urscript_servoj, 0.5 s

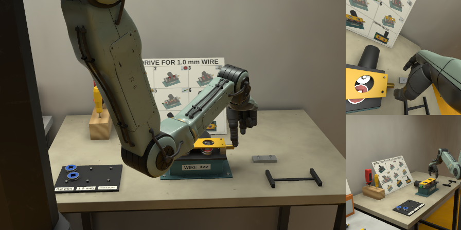R joints -8 11 98 7 -74 -18, 635 119 110, 2 -8 -100, 90 43 -1, 47, tips 20 11 148, 20 104 150, 8 52 90, -13 48 80. Torso joints 789. Base. Camera -250 -601 699, 59 70 -42, 76 -65 -1
servoj([-0.1476, 0.2006, 1.7159, 0.1158, -1.2912, -0.3193])
rq_move(150)
set_thumb([0.020, 0.011, 0.148])
set_index([0.020, 0.104, 0.150])
set_middle([0.008, 0.052, 0.090])
set_ring([-0.013, 0.048, 0.080])
set_torso([0.789])
set_base([0.000, 0.000, 0.0000])

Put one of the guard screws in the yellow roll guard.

servoj([-0.1709, 0.3089, 1.4407, -0.2044, -1.1275, 0.1168])
rq_move(192)
set_thumb([0.022, 0.024, 0.129])
set_index([0.022, 0.091, 0.133])
set_base([0.000, 0.000, 0.0003])
